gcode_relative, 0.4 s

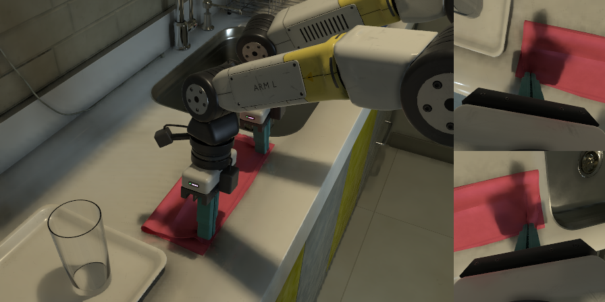R 730 -176 24, 0 -15 -99, 4 -99 15, 2. L 720 85 22, 0 15 -99, 4 -99 -15, 2. Camera 431 575 654, 35 -69 -63, -89 -46 0

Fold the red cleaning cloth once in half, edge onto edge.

T1 G91 G1 X-0.1 Y-3.5 Z-8.7 A6.7 B0.1 C-0.2 S0.0
T2 G91 G1 X-1.0 Y3.4 Z-8.2 A-7.1 B-0.2 C0.1 S0.0
